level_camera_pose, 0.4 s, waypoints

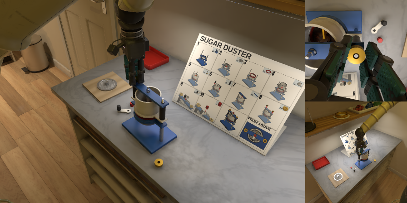R -60 465 673, 0 100 0, -39 0 92, 24. Base. Camera 680, 0 65 76, 100 0 0
R485616418500600500461500592024 B500500500

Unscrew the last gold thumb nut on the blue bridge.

R485616418500600500456500590015
